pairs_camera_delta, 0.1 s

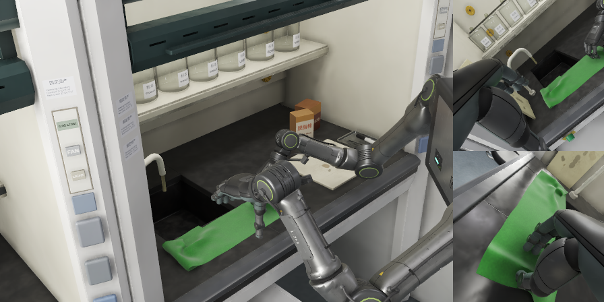R 154 195 1937, 4 88 47, -74 34 -58, 39, tips 18 30 147, 25 85 148, 5 89 149, -15 86 145, -33 89 130. L 45 158 1330, -9 76 64, 51 59 -62, 114, tips 18 13 147, 25 -124 148, 5 -125 149, -15 -125 145, -33 -123 122. Camera 1117, -5 -88 -47

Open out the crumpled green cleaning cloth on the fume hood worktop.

R: position x=+3 y=+1 z=+4 rotation rx=-0.3 ry=-0.1 rz=+0.3 grip=-8 thumb thumb_x=+1 thumb_y=+5 thumb_z=-1 index index_x=+0 index_y=-2 index_z=+0 middle middle_x=+0 middle_y=-4 middle_z=+0 ring ring_x=+0 ring_y=-3 ring_z=+0 little little_x=+0 little_y=-4 little_z=+0 | L: position x=+0 y=+0 z=+0 index index_x=+0 index_y=+0 index_z=+0
